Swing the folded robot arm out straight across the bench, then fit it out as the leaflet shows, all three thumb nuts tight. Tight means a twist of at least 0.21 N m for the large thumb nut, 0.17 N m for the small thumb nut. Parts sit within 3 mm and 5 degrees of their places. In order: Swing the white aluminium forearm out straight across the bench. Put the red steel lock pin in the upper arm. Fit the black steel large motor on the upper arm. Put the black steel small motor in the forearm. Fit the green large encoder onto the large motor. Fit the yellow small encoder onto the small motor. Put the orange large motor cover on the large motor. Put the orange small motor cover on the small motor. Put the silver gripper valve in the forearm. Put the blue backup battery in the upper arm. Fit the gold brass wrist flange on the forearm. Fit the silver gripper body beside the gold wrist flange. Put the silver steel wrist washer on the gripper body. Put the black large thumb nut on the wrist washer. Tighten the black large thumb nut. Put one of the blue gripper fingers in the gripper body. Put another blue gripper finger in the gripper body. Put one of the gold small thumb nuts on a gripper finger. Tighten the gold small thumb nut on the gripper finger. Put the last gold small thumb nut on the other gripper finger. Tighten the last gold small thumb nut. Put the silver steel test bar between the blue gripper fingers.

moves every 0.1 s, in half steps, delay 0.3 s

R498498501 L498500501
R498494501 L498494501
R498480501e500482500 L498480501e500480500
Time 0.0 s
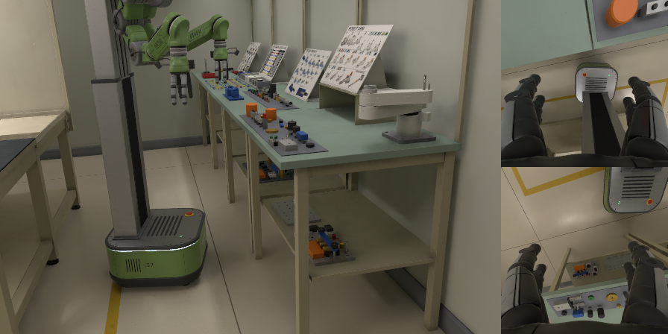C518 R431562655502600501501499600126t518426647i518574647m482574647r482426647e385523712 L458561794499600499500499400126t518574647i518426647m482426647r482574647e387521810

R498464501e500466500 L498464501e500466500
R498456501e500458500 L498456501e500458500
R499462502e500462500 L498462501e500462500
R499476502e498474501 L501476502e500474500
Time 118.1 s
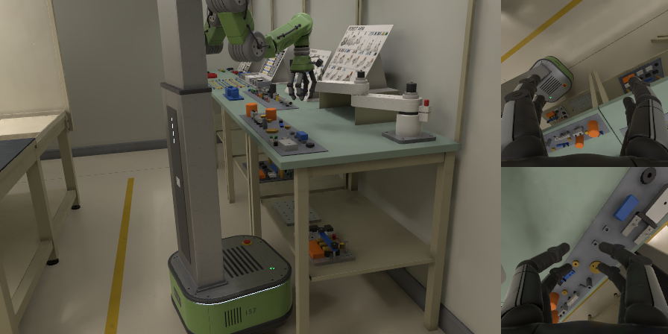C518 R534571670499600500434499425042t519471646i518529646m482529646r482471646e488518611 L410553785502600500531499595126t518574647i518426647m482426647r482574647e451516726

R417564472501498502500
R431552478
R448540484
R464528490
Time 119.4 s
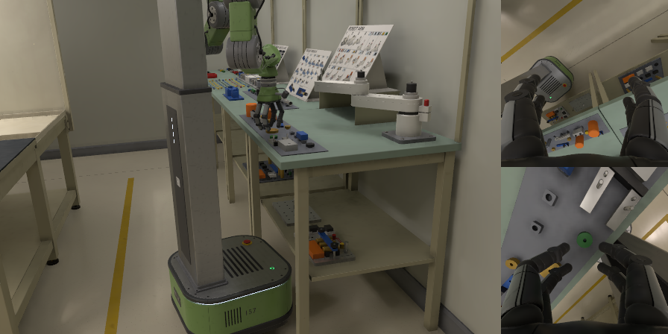C518 R507594662498600500435499424042t519471646i518529646m482529646r482471646e489521588 L410553785502600500531499595126t518574647i518426647m482426647r482574647e451516726

R499518498
R499508498
hold
hold
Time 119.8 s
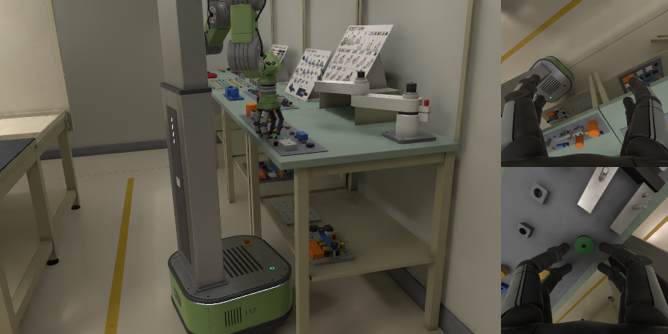C518 R506600662498600500435499424042t519471646i518529646m482529646r482471646e490522589 L410553785502600500531499595126t518574647i518426647m482426647r482574647e451516726

Rt500505500i500495500m500496500r500504500
hold
Rt500505500m500496500
R501502498t500505500i500496500m500496500r500504500
Rt500505500i500496500m500496500
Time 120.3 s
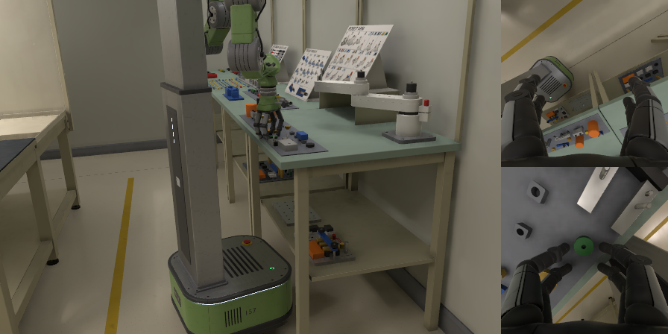C518 R506601661498600500435499424039t519473646i518528646m482527646r482472646e490522589 L410553785502600500531499595126t518574647i518426647m482426647r482574647e451516726

Rt500505500i500496500m500496500r500504500
Rt500505500i500496500m500496500
Rt500499500i500501500m500496500r500504500
Rt500499500m500496501
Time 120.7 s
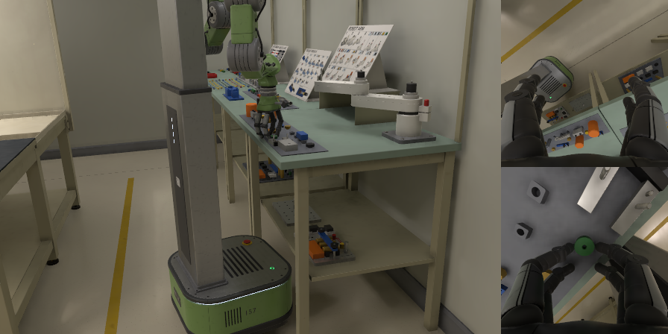C518 R506601662498600500435499424029t519479647i518523646m482523646r482477646e489522589 L410553785502600500531499595126t518574647i518426647m482426647r482574647e451516726

Rm500496501r500504501
Rm500496500
R502502499m500495500r500504500
Rm500495500r500505500
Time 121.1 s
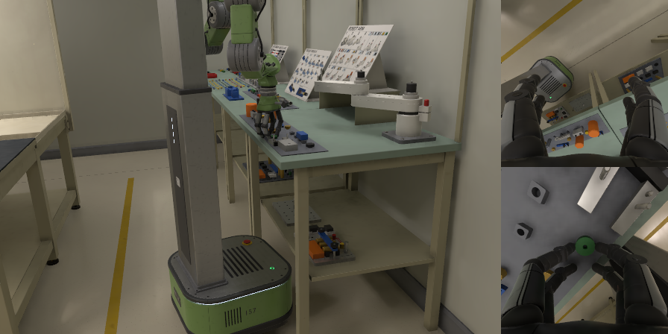C518 R506601661498600500435499424029t519479647i518524646m482519646r482481646e489522589 L410553785502600500531499595126t518574647i518426647m482426647r482574647e451516726

R500500500m500495500r500505500
Rm500495500r500505500
Rm500495500r500505500
Rm500495500r500505500
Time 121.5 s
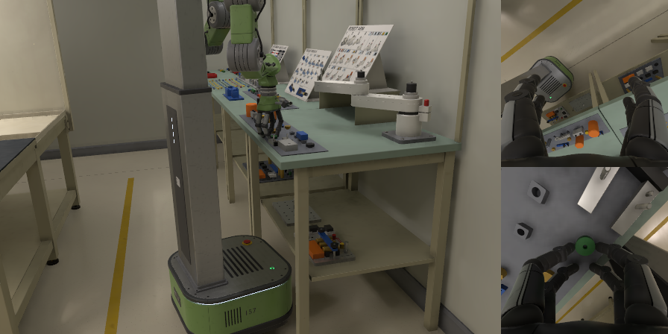C518 R506601662498600500435499424029t519479647i518524646m482514647r482485646e489522589 L410553785502600500531499595126t518574647i518426647m482426647r482574647e451516726

Rm500495500r500505500
Rm500495500r500505500
Rr500505500
Rt500507498i500491498m500492496r500508496
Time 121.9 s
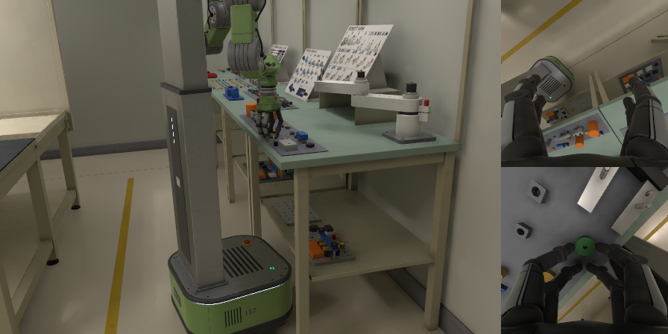C518 R506601662498600500435499424029t519479647i518524646m482508647r482490647e489522589 L410553785502600500531499595126t518574647i518426647m482426647r482574647e451516726

Rt500514495i500481494m500482490r500517491
R502500499t500520492i500473489m500474484r500525484
hold
Rr500524486e501506496
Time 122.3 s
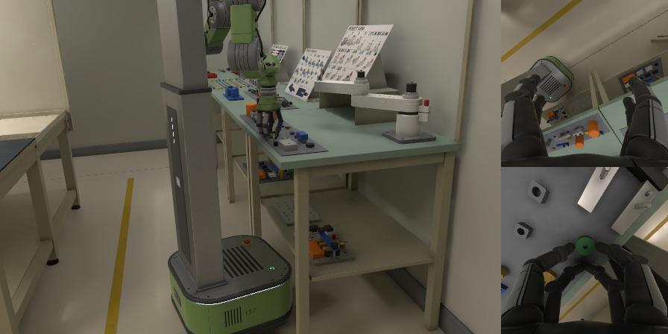C518 R506601662498600500435499424026t519480646i518522646m482506647r482493647e489522589 L410553785502600500531499595126t518574647i518426647m482426647r482574647e451516726

hold
R500498500
hold
hold
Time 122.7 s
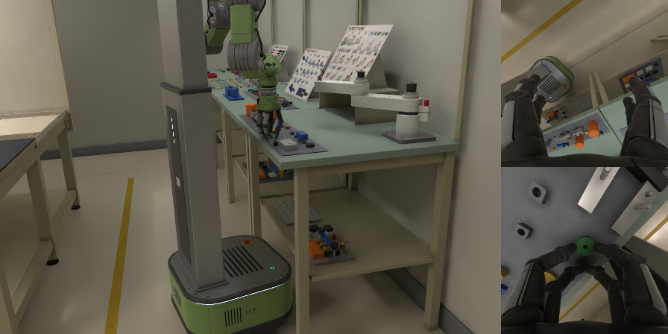C518 R507601662498600500435499424023t519482646i518521646m482505646r482495645e489523589 L410553785502600500531499595126t518574647i518426647m482426647r482574647e451516726

hold
R499488498
R499474498
R501460498
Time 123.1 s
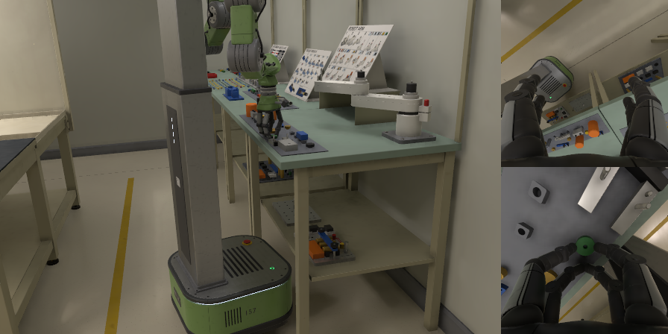C518 R506600662498600500435499424023t519482646i518521646m482505646r482495645e489523589 L410553785502600500531499595126t518574647i518426647m482426647r482574647e451516726

R502452499
R500458500
R502468501
R502482499
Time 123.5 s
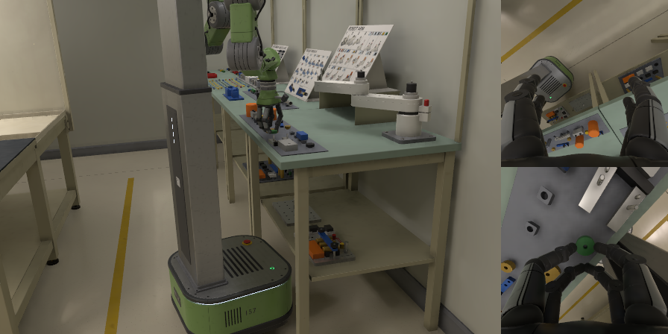C518 R506593661498600500435499424023t519482646i518521646m482505646r482495645e489521587 L410553785502600500531499595126t518574647i518426647m482426647r482574647e451516726

hold
R500500500
hold
R504498499
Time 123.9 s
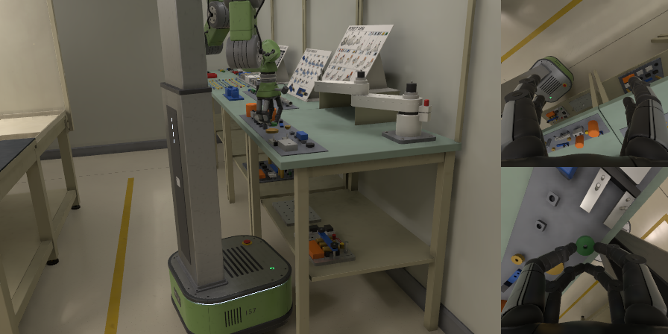C518 R507588661498600500435499424023t519482646i518521646m482505646r482495645e489520587 L410553785502600500531499595126t518574647i518426647m482426647r482574647e451516726

R518490497
R536480496
R563470496e458504535
R584464495e458508556
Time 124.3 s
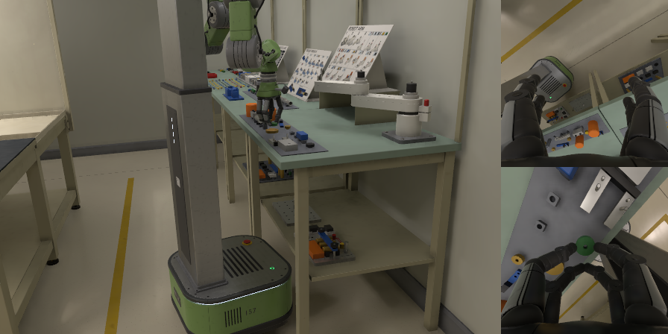C518 R508588661498600500435499424023t519482646i518521646m482505646r482495645e488520588 L410553785502600500531499595126t518574647i518426647m482426647r482574647e451516726

R600456494e471510575
R609454494499502498500
R615458494
R617460494
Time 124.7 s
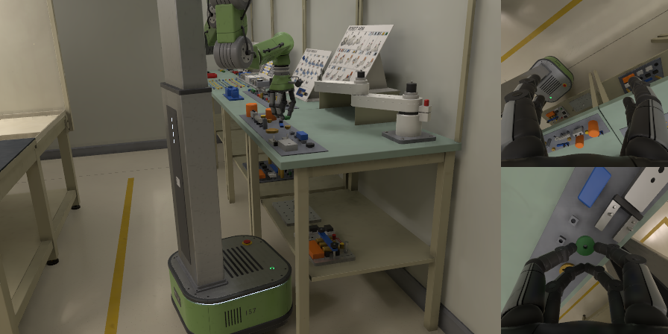C518 R524580660497600501435499424023t519482646i518521646m482505646r482495645e479521599 L410553785502600500531499595126t518574647i518426647m482426647r482574647e451516726

R617462494
R617462494498502499500
R616462492
R616462490
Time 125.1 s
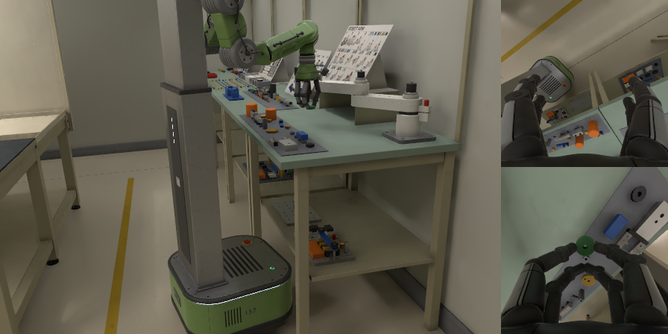C518 R548572659498600501434499424023t519482646i518521646m482505646r482495645e487522616 L410553785502600500531499595126t518574647i518426647m482426647r482574647e451516726

R615460488
R612456485499502498500
R609456481
R609458479
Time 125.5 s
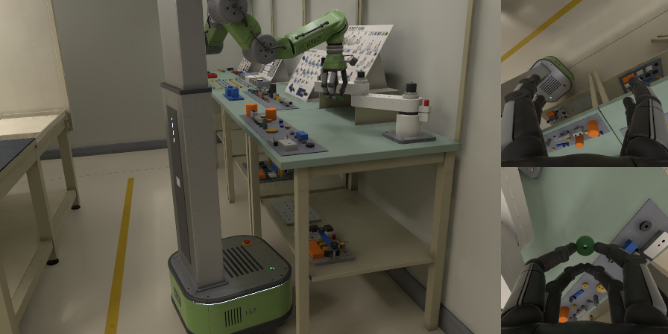C518 R573564657497600500434498425023t519482646i518521646m482505646r482495645e506519627 L410553785502600500531499595126t518574647i518426647m482426647r482574647e451516726

R610460477
R611466473499502498500
R611470473
R609474475
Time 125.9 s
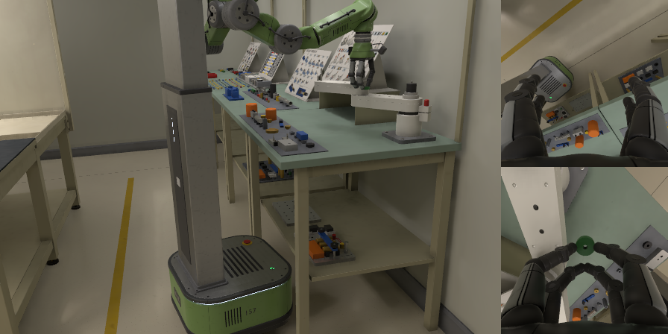C518 R596555653497600500433498426023t519482646i518521646m482505646r482495645e527511632 L410553785502600500531499595126t518574647i518426647m482426647r482574647e451516726

R596480479
R580484481
R559488487
R540492493
